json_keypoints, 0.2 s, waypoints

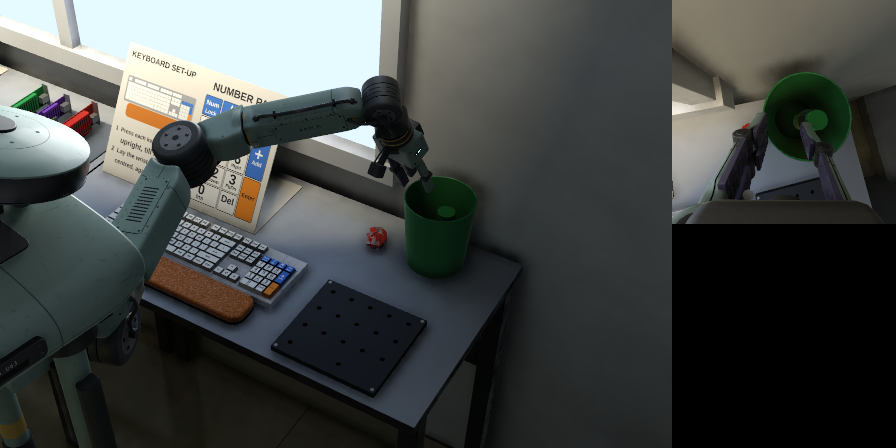R 902 -118 1004, 42 -6 -90, -4 -100 5, 42. Base. Camera -333 -977 2169, 57 50 -65, 66 -75 1
{"arm": {"points": [850.9, -110.6, 1112.1, 903.0, -87.0, 1002.2, 900.6, -149.0, 1005.2]}, "base": [0.0, 0.0, 0.000]}

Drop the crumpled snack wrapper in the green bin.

{"arm": {"points": [858.9, -65.2, 1101.0, 888.0, -36.9, 983.9, 896.0, -98.4, 987.5]}, "base": [-0.4, 0.2, 0.000]}
